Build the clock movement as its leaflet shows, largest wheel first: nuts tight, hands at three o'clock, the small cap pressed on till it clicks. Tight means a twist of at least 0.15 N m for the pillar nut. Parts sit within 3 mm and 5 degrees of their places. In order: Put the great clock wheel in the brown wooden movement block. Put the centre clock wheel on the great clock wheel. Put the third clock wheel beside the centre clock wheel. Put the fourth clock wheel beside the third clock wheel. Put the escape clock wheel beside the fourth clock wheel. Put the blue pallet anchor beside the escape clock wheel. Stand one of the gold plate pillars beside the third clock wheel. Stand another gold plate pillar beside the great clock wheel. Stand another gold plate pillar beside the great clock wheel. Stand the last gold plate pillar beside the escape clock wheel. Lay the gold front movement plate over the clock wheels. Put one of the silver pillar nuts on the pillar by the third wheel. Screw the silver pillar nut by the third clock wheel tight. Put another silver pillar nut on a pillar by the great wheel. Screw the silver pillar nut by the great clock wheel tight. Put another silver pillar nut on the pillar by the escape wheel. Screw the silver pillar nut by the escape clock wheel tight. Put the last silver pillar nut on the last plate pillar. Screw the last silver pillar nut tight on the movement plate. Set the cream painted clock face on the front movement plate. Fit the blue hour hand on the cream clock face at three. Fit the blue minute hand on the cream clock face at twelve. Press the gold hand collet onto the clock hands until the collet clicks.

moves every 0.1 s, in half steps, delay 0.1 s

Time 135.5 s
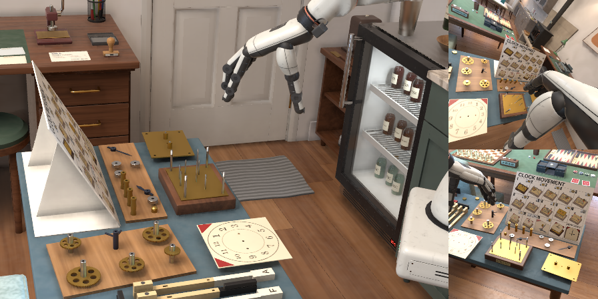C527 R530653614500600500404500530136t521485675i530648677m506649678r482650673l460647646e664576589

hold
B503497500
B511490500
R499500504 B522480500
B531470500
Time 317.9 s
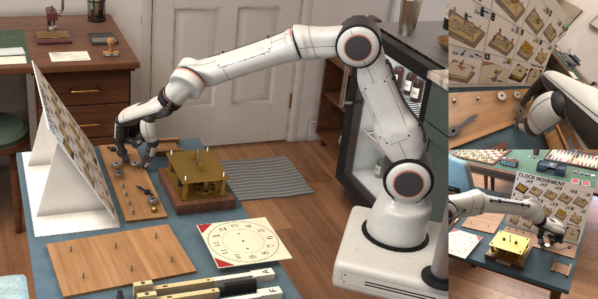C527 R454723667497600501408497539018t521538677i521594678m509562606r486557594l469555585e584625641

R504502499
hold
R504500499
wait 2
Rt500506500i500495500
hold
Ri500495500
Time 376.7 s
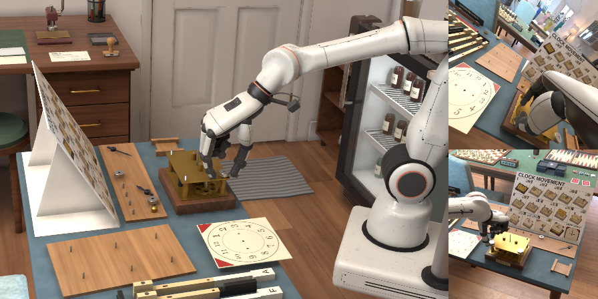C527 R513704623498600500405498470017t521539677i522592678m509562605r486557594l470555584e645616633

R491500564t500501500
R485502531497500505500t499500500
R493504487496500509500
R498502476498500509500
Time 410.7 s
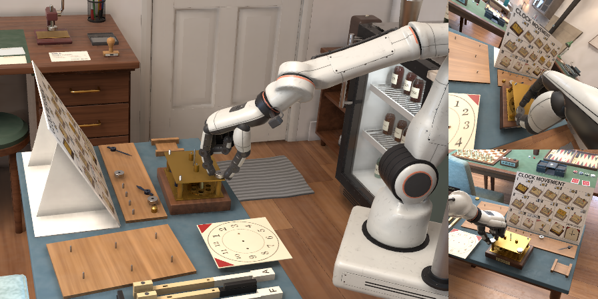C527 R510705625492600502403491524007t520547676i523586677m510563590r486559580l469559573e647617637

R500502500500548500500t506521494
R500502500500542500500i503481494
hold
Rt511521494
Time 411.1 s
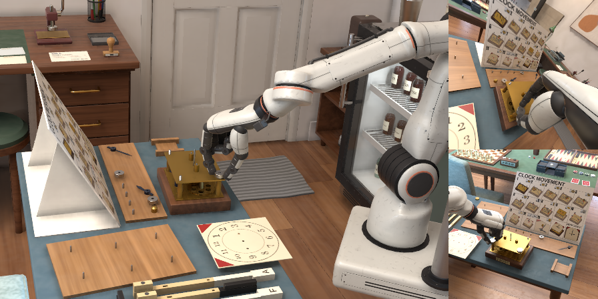C527 R510705625492600504414491550006t516547676i522586677m509563589r486561580l469560572e641616638

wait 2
Rt506511497i501491497
Rt499500500i500499500
Rt500499500i500501500
R500502502500502500500t500498500i499502500
Rt501498500
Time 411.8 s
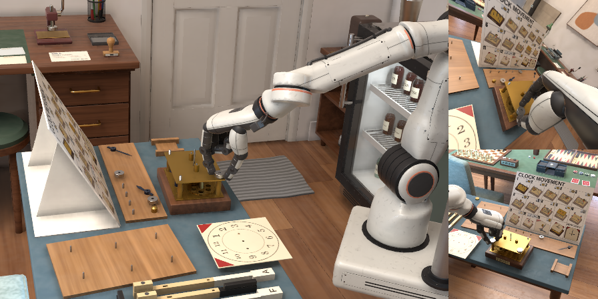C527 R509705625492600504415491552009t515545676i523587678m509563589r486561580l469560572e641616638

R502502501t501498500i500503500
Rt503494500i499507500m500501504r500497504l501497503
Rt504495501i499508501m500500506r500496505l500498504
Rt504496501i498508501m500496508r500497509l501497508
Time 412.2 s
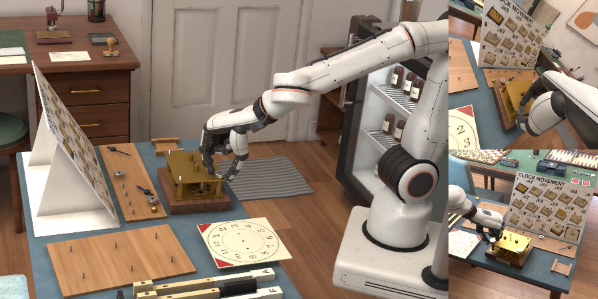C527 R510706625492600504415491552015t517541676i522591677m509564591r486559582l469558574e641616638

Rt503499501i499506501m500498509r500499506l500500505
Rt502500500i499505500m500501506l501500503
Rm500501506r500500503l501500502
Ri499501500m500500503r500500503l500500502
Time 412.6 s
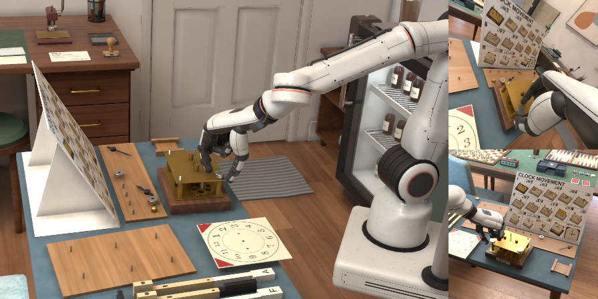C527 R510706625492600504415491552020t521539677i521598678m509562601r486557589l469557580e641616638

Rm500500503r500500503l500500502
Ri499498501m500500503r500500503l500500502
R500498502
R500494502i500497500
R500486502l501499501
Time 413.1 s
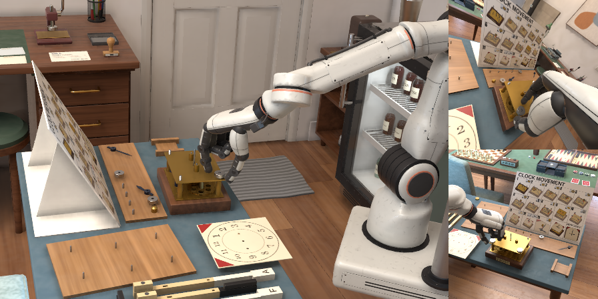C527 R510705625492600505415491552019t521539676i521598679m509561605r486557593l469556583e641616638

R500476502i500496499
R495464503500494498500l501499501
R482448509500484498500i500498500
R463446516500474498500
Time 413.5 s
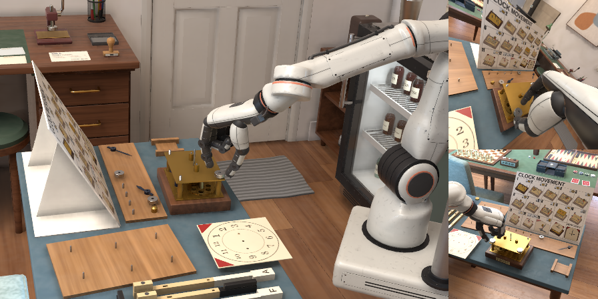C527 R509701625493600504414492551018t521539676i521595678m509561605r486557594l470555584e642616638

R446456524498468499500
R435468529498466500500
R431476530498464500500
R435484529498464500500
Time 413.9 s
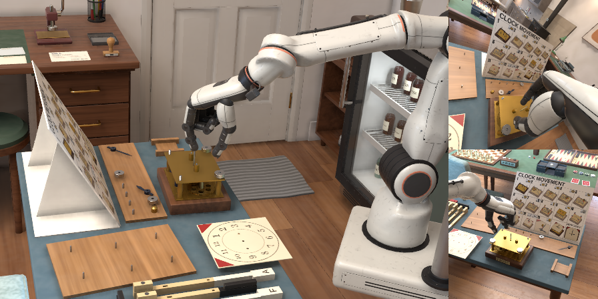C527 R500692629494600502406494533018t521539677i521595678m509561605r486557594l470555584e637615635

R437490528499466502500
R437496528499466504500
R437502528499464502500
R439506528499466502500
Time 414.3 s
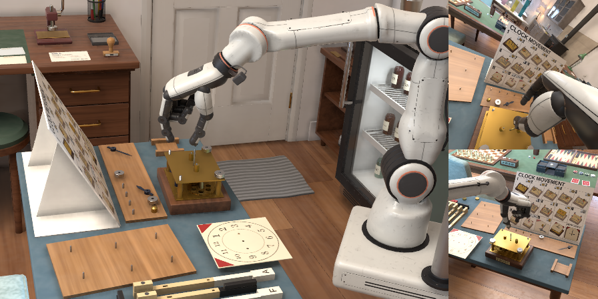C527 R484689635495600500400495503018t521539677i521595678m509561605r486557594l470555584e623614634

R441508527499466502500
R441512527499464502500
R440516525498464500500
R442520525498466500500
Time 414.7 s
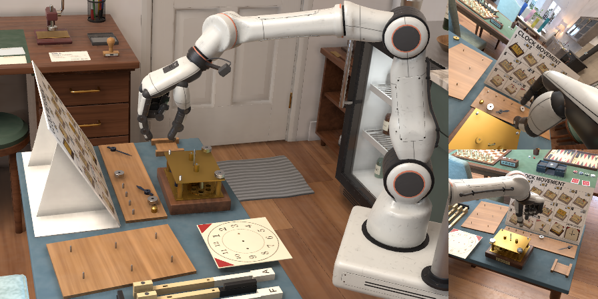C527 R471691641495600499403495476018t521539677i521595678m509561606r486557594l470555584e606616637

R444524522498466500500
R446530522498466500500
R446538524500466500500
R450546523500466500500
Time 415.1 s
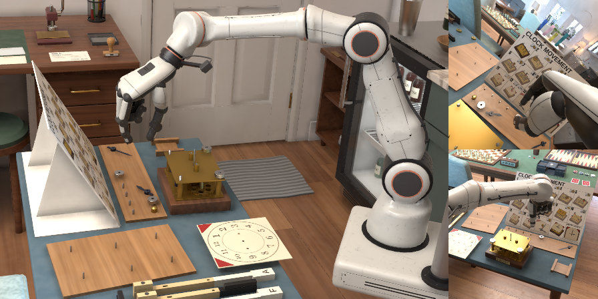C527 R458696646497600498413496451018t521539677i521595678m509561606r486557594l470555584e587624644

R455554519498466500500
R463564517498466500500
R472570513500468500500
R485560506500476500500
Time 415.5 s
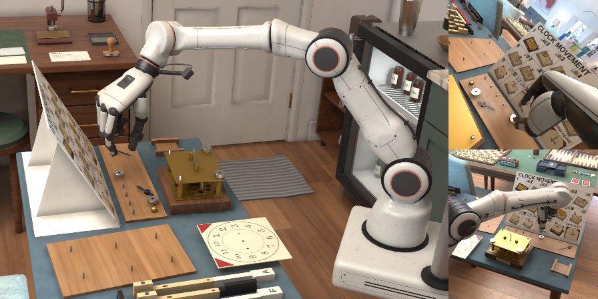C527 R448706650498600498427497432018t521539677i521595678m509561606r486557594l470555584e568637651

R495540503500486500500
R500520502500492502500
hold
hold
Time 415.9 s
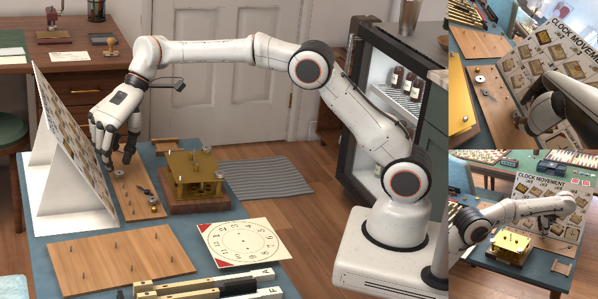C527 R445718651498600498439497421018t521539677i521595678m509561606r486557594l470555584e561644653

hold
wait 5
R503504503
R506510507
R505518505
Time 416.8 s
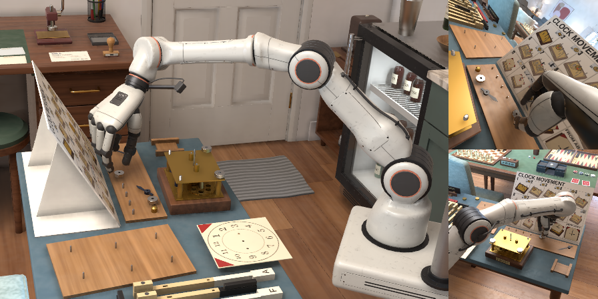C527 R445718651498600498439497421018t521539677i521595678m509561606r486557594l470555584e562644653

R502520501
R502520501
R502514501
R502506501
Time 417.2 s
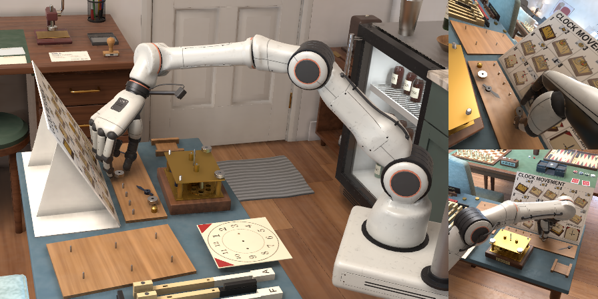C527 R446723652498600498439497421018t521539677i521595678m509561606r486557594l470555584e561645654

hold
hold
Rt500504500i500494500
R502500500
Rt500504500i500494500
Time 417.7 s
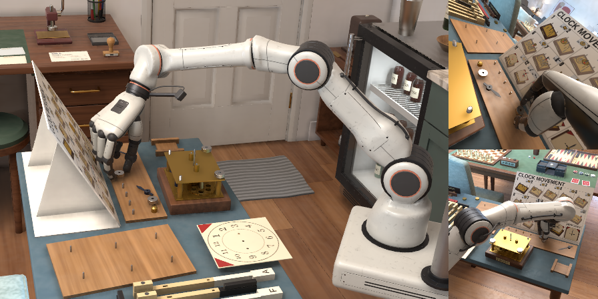C527 R446724652498600498439497421016t521540677i521592678m509561606r486557594l470555584e561645654

R502500500498500500500t501505500i501493500
Ri501494500
Rt500505500i501493500
Rt500502499i500497499
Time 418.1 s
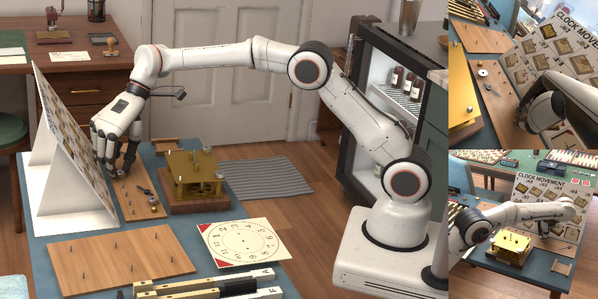C527 R446724652498600497439497421009t521543677i522586679m509561606r486557594l470555584e561645654

Rt501506498i501493497m500500498r500500498l500500498
Rt501510497i501490496m500499495r500500496l501500496
Rr500500496
Ri501492498m500500495r500500496l501501496
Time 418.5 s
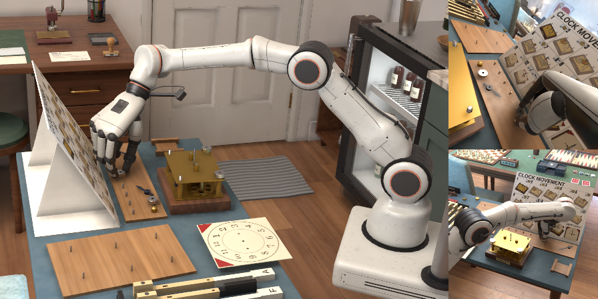C527 R446724652498600497439497421008t521543677i522584678m509561603r486557591l470555582e561645654

Rm500500495r500500496l501501496
Rr500500496
Rm500500496r500501496l500501497
Rm500500496r500501496l500501497
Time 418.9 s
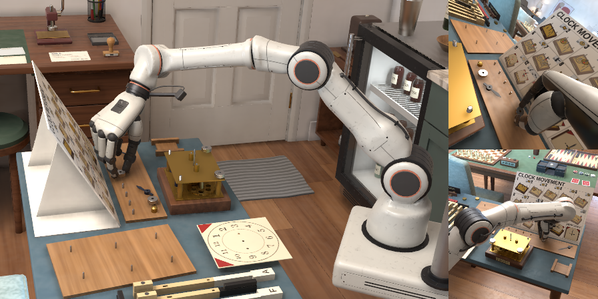C527 R446724652498600497439497421008t521543676i522584678m509561597r486557586l471556577e561645654

hold
Rm500500496r499501496l500501497
hold
R502498500m500501496r499502498l500501498
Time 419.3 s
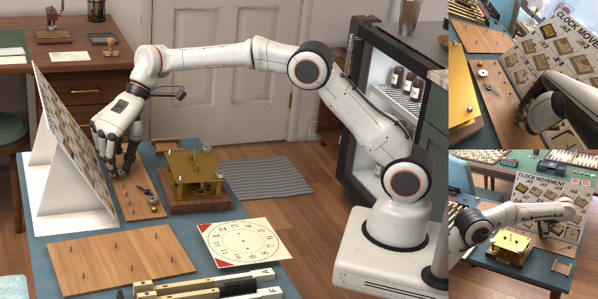C527 R446724652498600497439497421008t521543676i522584678m509562593r486558582l470558574e561645654

R502494500
R502488500
R502480500t501510498m500502499r500502499l500501499
R502478500
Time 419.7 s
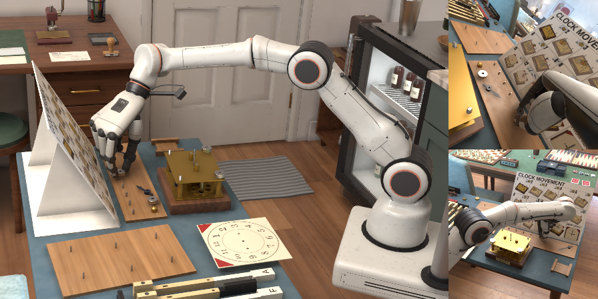C527 R446723652498600497439497421009t521543676i522584678m510562590r486559581l469559573e561645654

R500482500
hold
hold
hold
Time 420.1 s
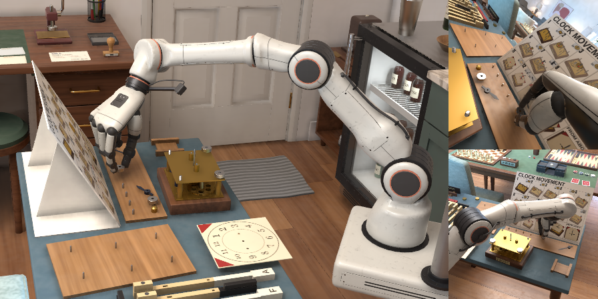C527 R445720652498600497439497421009t521544677i522584678m510564589r486561580l469560572e561645654

hold
R504486501500498500500
R506470500500496500500
R515444500500490500500
R529426499500484500500
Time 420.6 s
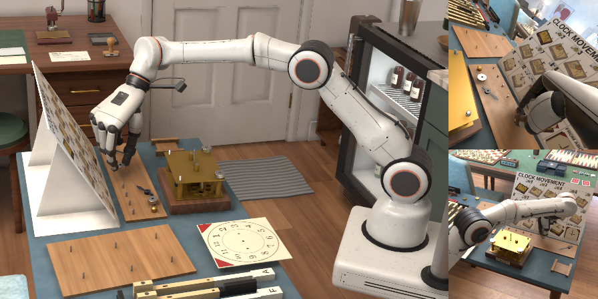C527 R446718652498600497440497420009t521544677i522584678m510564589r486561580l469560572e562644654

R553420499500480500500
R576428498500478498500
R588450497500478498500
R588472497500480498500
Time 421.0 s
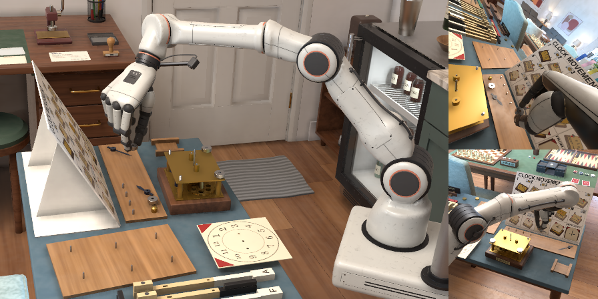C527 R456702651497600497452496412009t521544677i522584678m510564589r486561580l469560572e568638653

R565490498499486496500
R541500500
R520504499
R508502500499498496500
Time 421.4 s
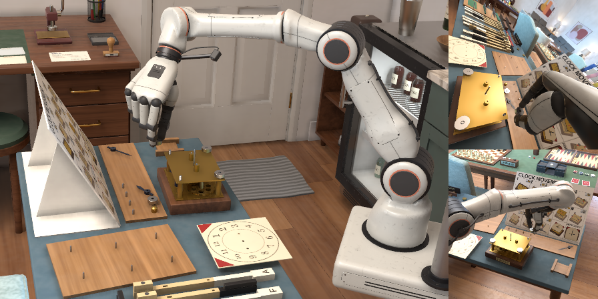C527 R470699651498600497461496408009t521544677i522584678m510564589r486561580l469560572e577631651

hold
hold
R517500502
R532502504
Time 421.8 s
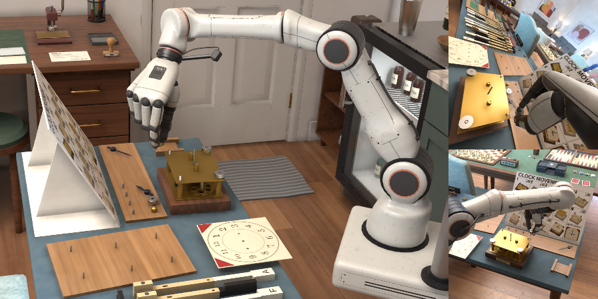C527 R471699651499600497462497408009t521544677i522584678m510564589r486561580l469560572e577631652

R534500506
R528502505
R517504504
R507506502
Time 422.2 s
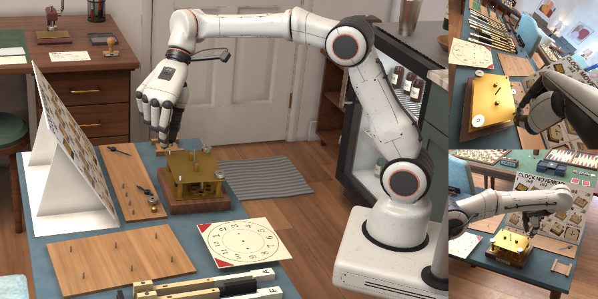C527 R477700652499600497461496408009t521544677i522584678m510564589r486561580l469560572e582628651

R502506500
R502506500
R502506500
R502506500
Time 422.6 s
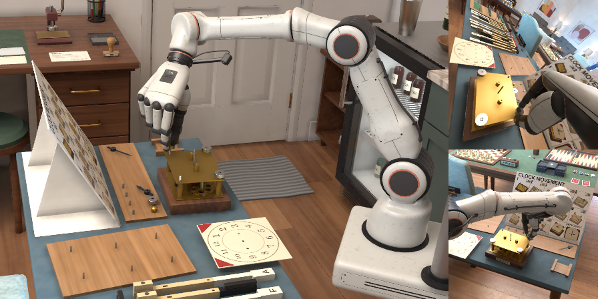C527 R477702652499600497461497408009t521544677i522584678m510564589r486561580l469560572e582627651

hold
hold
hold
R502500501
R502504501
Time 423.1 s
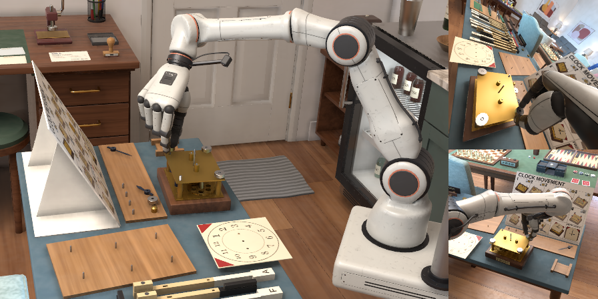C527 R477703652500600496462497408009t521544677i522584678m510564589r486561580l469560572e582628651

R502506501
R502504500500504502500
R502502500500522502500
R502498501500542500500
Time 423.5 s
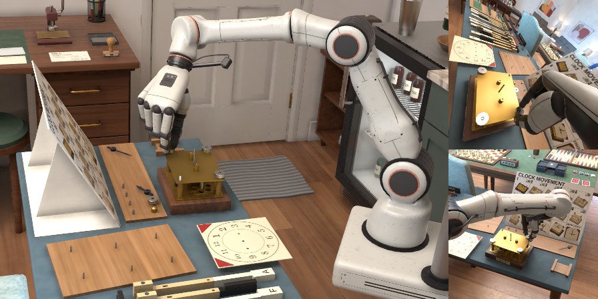C527 R477704652499600497460496408009t521544677i522585678m510564589r486561580l469560572e582627651

R502498501500552500500
R502498501500556502500
R504498501502554501500
R504498501502550501500
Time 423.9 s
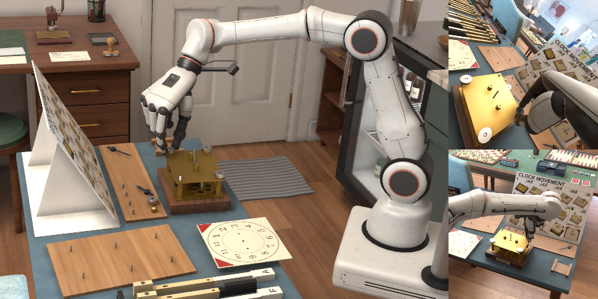C527 R477704652499600497431497428009t521544677i522585678m510564589r486561580l469560572e592622646

R502498501501530504500
R504498501501510504500
hold
hold
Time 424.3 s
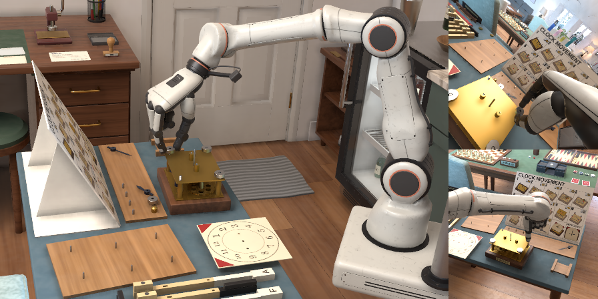C527 R477704652498600497416496446009t521545677i522585678m510564589r486561580l469560572e600619643

Rt502506498i501493498
Rt500502499i500498499
Rt500499500i500501500
Rt500499500i500501500
Rt500498500i500502500
Rt500497500i500502500
Rt500495500i499506499m500499502r500499502l500499502
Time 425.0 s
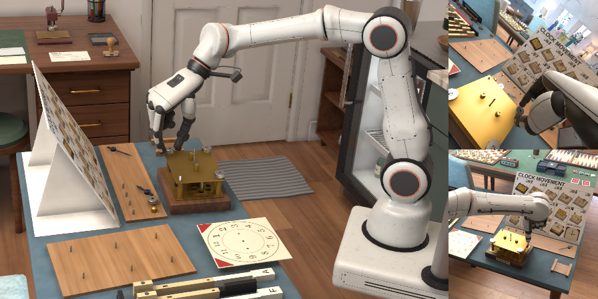C527 R477704652497600498416496446011t521543676i522587679m510564589r486561580l469560572e600619643

Rt500497500m499501505r500498506
Rt501500500i499503499m499499507r500498505l501497507
Rm499498511r500498510l501498504
R498498500i500499500m500498509l501498508
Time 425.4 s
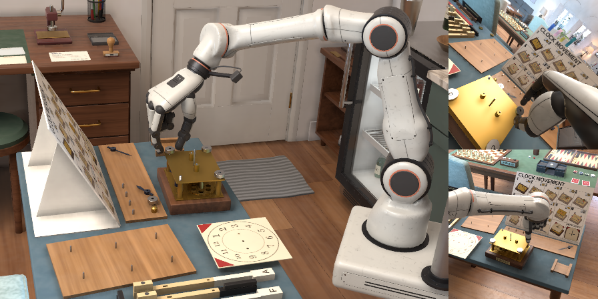C527 R477704652497600498416496446018t521539676i521594678m509564594r486559584l469558575e600619643

R484498510501502498500m500501505r500499506
R474498513m500500503r500500503l501499506
R500500482m500500503
R532498453m500500503r500500501
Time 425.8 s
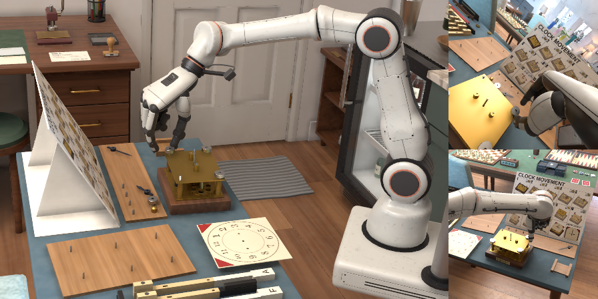C527 R474704654499600498415498447016t521540676i521593678m509562602r486557593l470555584e597620644

R547496466m500500502
R540498504
R507500544
R473498558
